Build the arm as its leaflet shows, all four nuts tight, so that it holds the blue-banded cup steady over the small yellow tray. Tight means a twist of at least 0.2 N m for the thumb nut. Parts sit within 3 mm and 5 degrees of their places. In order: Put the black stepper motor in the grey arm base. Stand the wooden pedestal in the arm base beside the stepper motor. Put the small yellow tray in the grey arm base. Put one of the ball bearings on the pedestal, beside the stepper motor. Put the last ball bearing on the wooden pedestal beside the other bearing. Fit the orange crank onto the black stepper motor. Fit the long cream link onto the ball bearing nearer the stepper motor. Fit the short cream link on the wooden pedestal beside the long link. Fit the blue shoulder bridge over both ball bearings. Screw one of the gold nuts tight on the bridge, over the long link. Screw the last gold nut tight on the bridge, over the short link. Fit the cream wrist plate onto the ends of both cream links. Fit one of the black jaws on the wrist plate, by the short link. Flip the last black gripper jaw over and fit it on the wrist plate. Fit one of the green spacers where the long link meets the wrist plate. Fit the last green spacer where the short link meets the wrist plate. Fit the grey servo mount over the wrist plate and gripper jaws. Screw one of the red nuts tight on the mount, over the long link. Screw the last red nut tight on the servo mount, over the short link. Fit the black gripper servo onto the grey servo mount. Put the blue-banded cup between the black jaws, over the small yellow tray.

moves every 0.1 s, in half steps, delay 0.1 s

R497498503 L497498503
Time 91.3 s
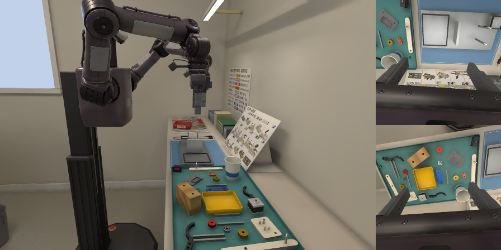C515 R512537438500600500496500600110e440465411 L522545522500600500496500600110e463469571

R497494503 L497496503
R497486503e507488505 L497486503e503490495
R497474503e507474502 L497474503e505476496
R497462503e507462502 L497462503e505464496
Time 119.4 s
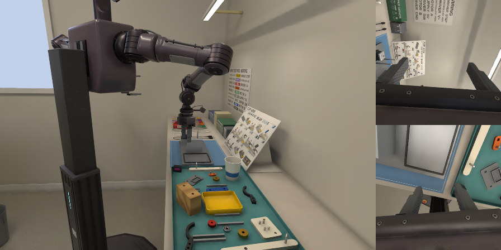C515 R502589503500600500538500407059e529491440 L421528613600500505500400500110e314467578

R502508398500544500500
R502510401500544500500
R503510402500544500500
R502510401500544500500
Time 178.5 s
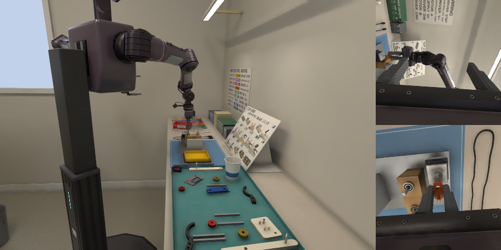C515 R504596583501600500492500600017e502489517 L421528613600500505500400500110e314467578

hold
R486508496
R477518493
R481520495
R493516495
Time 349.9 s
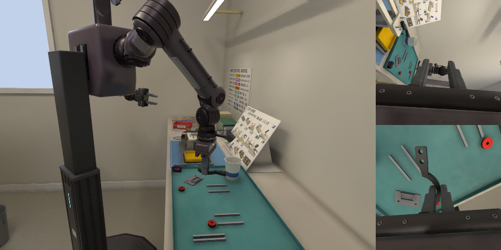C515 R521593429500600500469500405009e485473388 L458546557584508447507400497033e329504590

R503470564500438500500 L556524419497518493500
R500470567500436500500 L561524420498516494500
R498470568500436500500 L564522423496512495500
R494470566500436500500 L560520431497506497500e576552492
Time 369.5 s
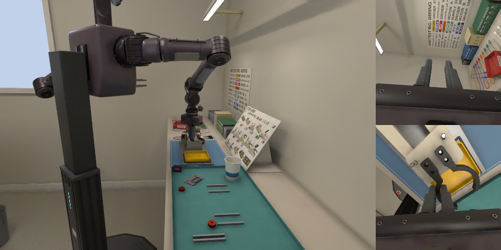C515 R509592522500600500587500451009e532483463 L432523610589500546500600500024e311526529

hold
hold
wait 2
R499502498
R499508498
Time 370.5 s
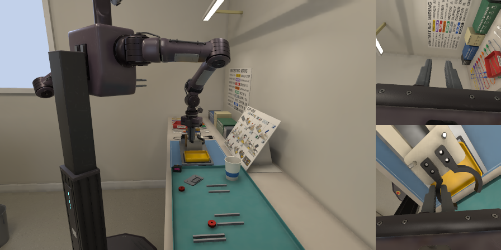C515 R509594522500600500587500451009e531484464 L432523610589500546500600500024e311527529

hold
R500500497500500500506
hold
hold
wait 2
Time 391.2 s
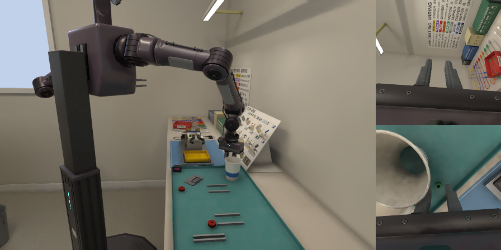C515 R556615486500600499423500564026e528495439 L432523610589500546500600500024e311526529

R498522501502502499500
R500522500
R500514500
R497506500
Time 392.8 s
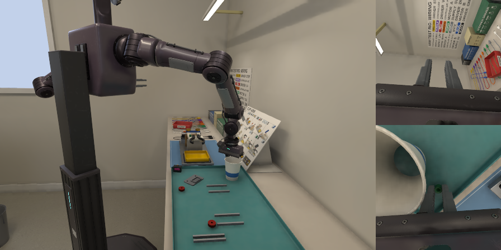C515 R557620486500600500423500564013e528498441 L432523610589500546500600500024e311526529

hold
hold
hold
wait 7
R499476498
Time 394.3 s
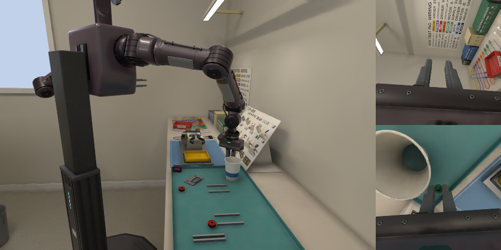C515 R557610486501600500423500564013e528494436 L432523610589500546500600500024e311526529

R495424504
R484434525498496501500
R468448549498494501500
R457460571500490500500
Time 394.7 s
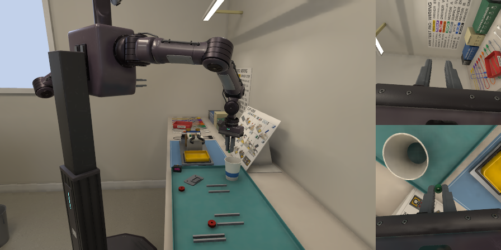C515 R555595490500600500422500563013e527488431 L432523610589500546500600500024e311527529

R453468579500490500500
R450472581500490500500
R448474583500488500500e515490563
R449478580500488500500
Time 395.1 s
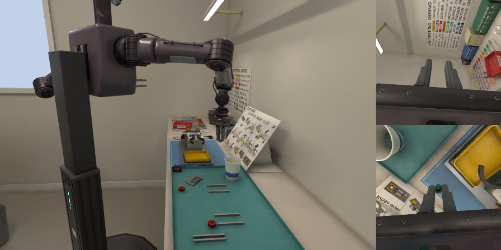C515 R545588507500600500418500557013e530487440 L432523610589500546500600500024e311527529

R450478581500490500500
R450482581501490502500
R451484583501488502500
R450486581500488500500
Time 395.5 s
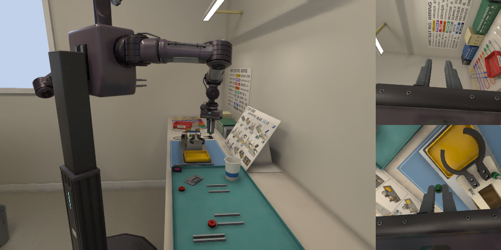C515 R533583528500600500412500548013e532487459 L432523610589500546500600500024e311527529

R452488577500490500500
R461496560500492500500e491498569
R473502540502494499500
R487502518
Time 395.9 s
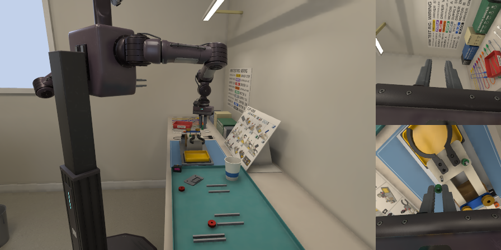C515 R525582541500600500410500543013e530487471 L432523610589500546500600500024e311527529

hold
R500498497
hold
hold
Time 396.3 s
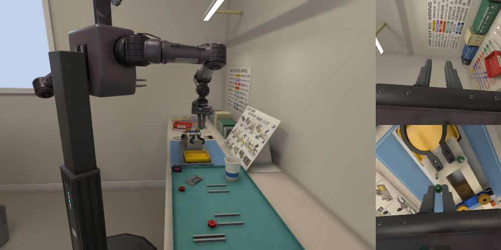C515 R524582542500600501409500542013e530487474 L432523610589500546500600500024e311527529

hold
R496508488498500501500
R494518479
R495520481
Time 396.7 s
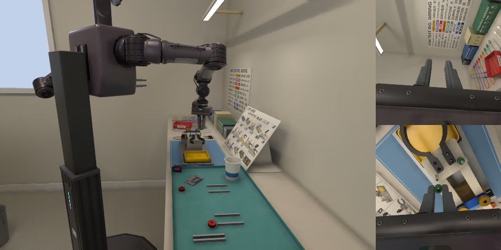C515 R523584541500600500409500542013e530487473 L432523610589500546500600500024e311527529

R497516490
R498512494
R500508497
R499504498
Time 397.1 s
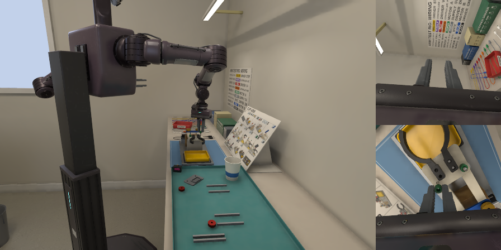C515 R523588539500600500409500542013e530489472 L432523610589500546500600500024e311527529

R499500498
hold
hold
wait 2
R499514498
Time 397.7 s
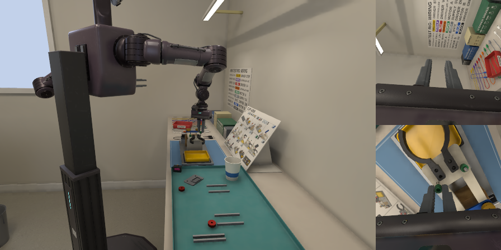C515 R523588539500600500409500542013e530489472 L432523610589500546500600500024e311527529

R497526497
R497524497
R499514498
R497506497
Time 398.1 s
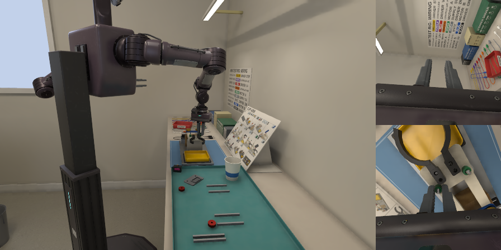C515 R523592539500600500409500543013e530491473 L432523610589500546500600500024e311527529

hold
R499500498
hold
R499500498500500500513
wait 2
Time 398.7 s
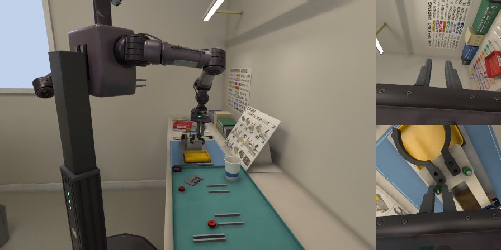C515 R523593539500600500409500543013e530492473 L432523610589500546500600500024e311527529

hold
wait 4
R500498497
hold
hold
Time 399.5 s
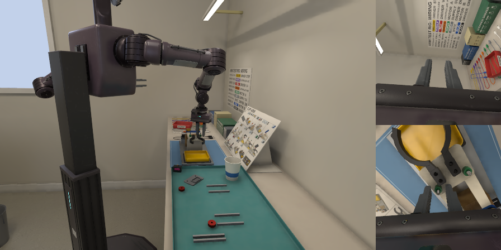C515 R523593539500600500409500543026e530492473 L432523610589500546500600500024e311527529

hold
R499478496
R498456494500498500540
R496440483500492500540
R494440464500484500540e508464465
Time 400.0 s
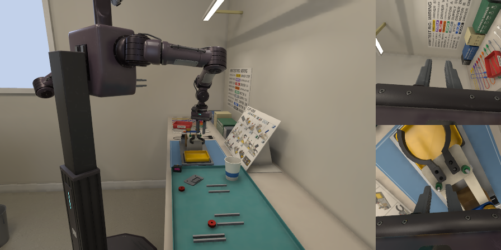C515 R523588539500600500409500542026e530490472 L432523610589500546500600500024e311527529

R492462442500474500540
R489488429500466500540
R490504424500462500540
R490508424500462500540
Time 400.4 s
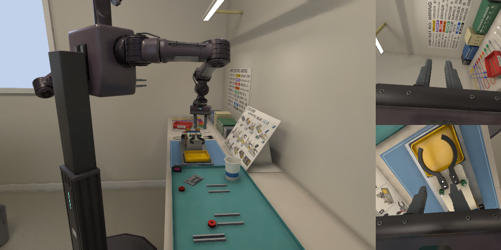C515 R521580526500600500402500521057e532484456 L431523610589500546500600500024e311527529

R490510424500464500533
R488512425498464501500
R487512423498462501500
R487514423500462500500
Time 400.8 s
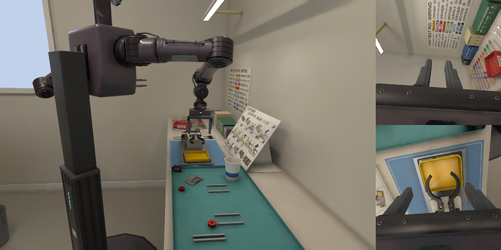C515 R519582511500600500400500496097e531485445 L432523610589500546500600500024e311527529

R488516422500464500500
R490516424500464500500
R488518425500464500500
R488518425500464500500
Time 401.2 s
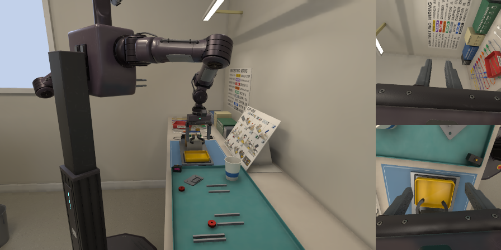C515 R517586495500600500405500468097e526486428 L432523610589500546500600500024e311527529

R488520425500462500500
R487520423500462500500
R487522423500464500500
R488526425500464500500
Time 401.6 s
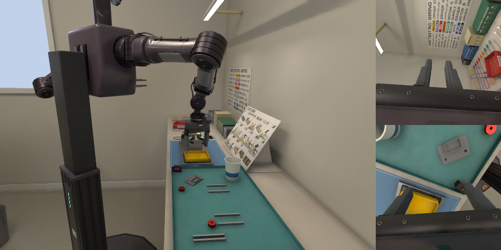C515 R515590478500600500418500443097e517487413 L432523610589500546500600500024e311527529

R490544431500466500500
R491566441500470500500
R494582464502480499500
R499584486
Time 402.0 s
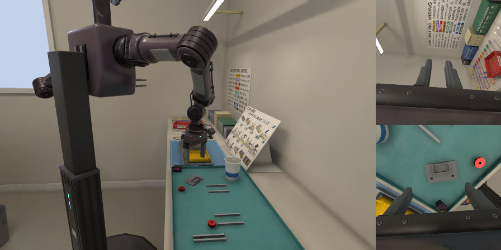C515 R512603462499600500436499423097e511486405 L432523610589500546500600500024e312527530

R499562498
R497534500
R496512498
hold
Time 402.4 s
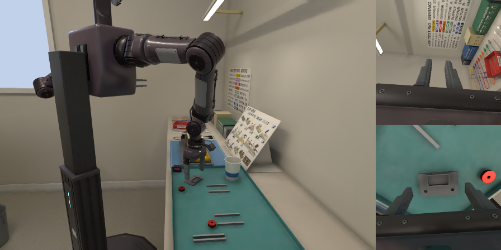C515 R513615461500600500438500422097e516489411 L432523610589500546500600500024e311527529

hold
hold
hold
hold
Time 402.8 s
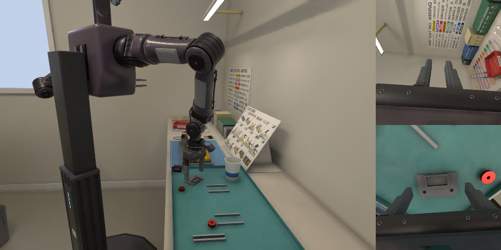C515 R512615461500600500438500422097e515489411 L432523610589500546500600500024e311527529

R500498503
R498498504
hold
hold
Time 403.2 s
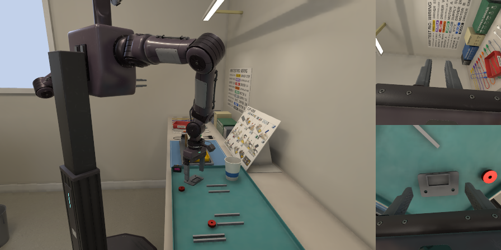C515 R512615462500600501438500422097e516489411 L432523610589500546500600500024e311527529

hold
R497516500497500500500
R496530498
R496530498500502500500
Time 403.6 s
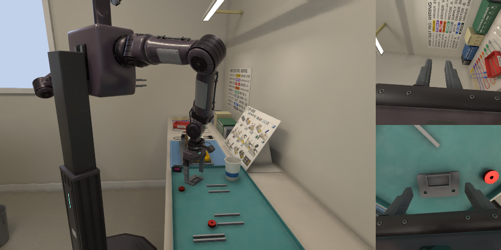C515 R512618462500600499438499422097e518490414 L432523610589500546500600500024e311527529

R497522500e503514510
R496512498
hold
hold
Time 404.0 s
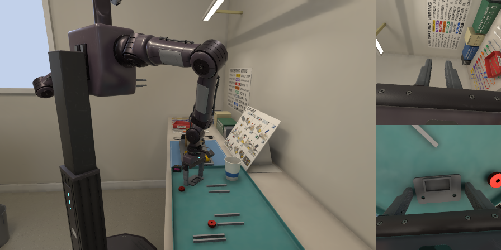C515 R512622462500600500437500422098e519492416 L432523610589500546500600500024e312527529

R500498500499500498493
hold
hold
hold
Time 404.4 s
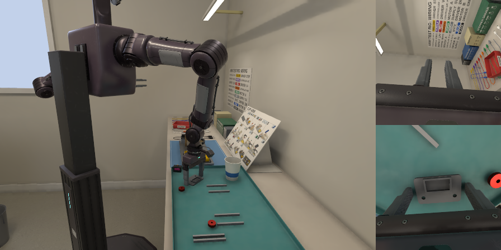C515 R512621462500600499437500422094e519492416 L432523610589500546500600500024e312527529

R497498500500500500493
hold
R499500498500500500493
R499500498
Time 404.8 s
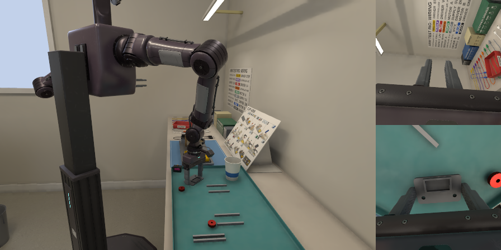C515 R512621462500600499437499422084e519492416 L432523610589500546500600500024e312527529

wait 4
R497500497
hold
R497500497
hold
hold
R499478498
R499454498
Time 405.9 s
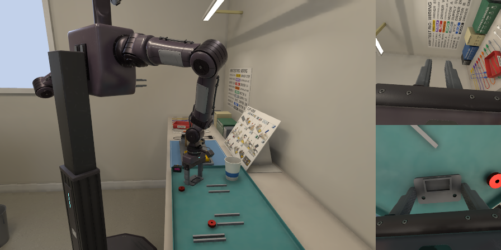C515 R512621461500600499437499422083e519492416 L432523610589500546500600500024e312527529

R499432498
R498418501
R498414510500502500500
R498418522500506500500
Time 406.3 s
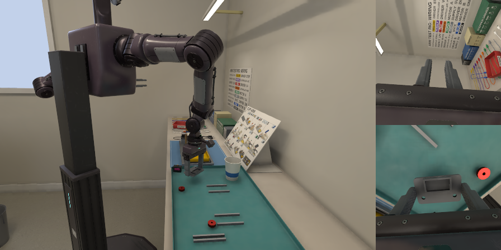C515 R512608461500600499437500422083e513486407 L432523610589500546500600500024e312527529

R501430548500514500500
R503444577500520500500
R503458596498526501500
R502468604498528501500
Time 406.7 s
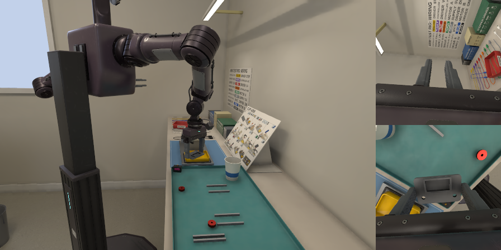C515 R512592471501600500430500429083e513485408 L432523610589500546500600500024e312527529

R500472605500528500500
R500472602502528499500e548512595
R499474601502528499500e542502600
R500476602500528500500
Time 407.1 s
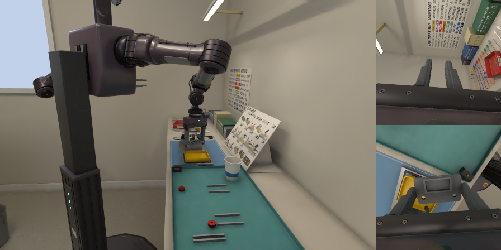C515 R513586495500600500416500446083e525490428 L432523610589500546500600500024e312527529

R502478604500528500500
R500480605502528499500e519488606
R500482605503528500500e511468609
R505484604502530499500e501474607
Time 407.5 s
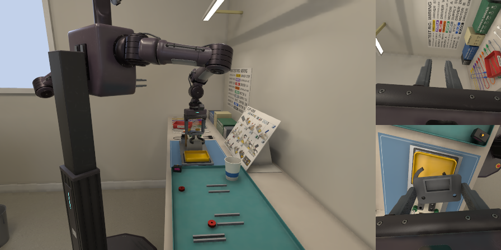C515 R513582517500600500406500465083e531489451 L432523610589500546500600500024e311527529

R503490603500530500500e491478607 Le498498501
R501498597501526502500e485488597
R502514570502518499500e485504574
R500528538502512499500
